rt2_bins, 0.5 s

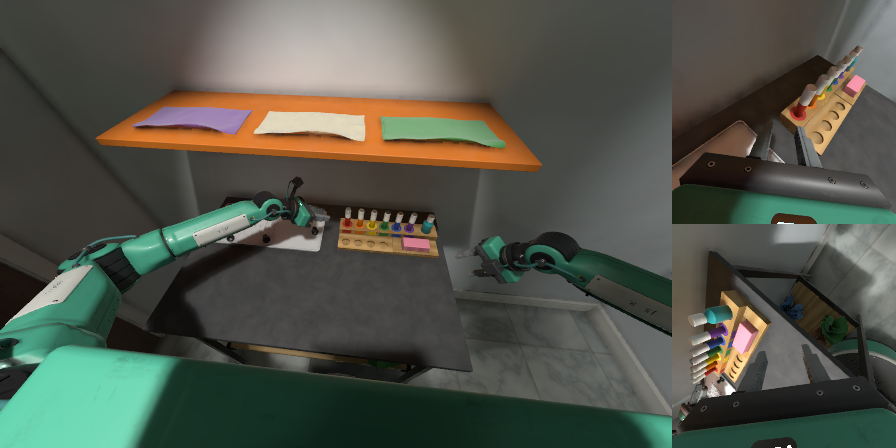R 514 -342 94, 35 35 -87, -62 -61 -50, 50. L 668 106 98, 44 -69 -57, -82 -57 5, 33. Base. Head 6 49. Camera 133 7 669, 65 7 -75, 10 -100 0

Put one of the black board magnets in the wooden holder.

0 128 128 128 128 128 128 138 124 140 123 163 145 182 179 128 128 128 128 128
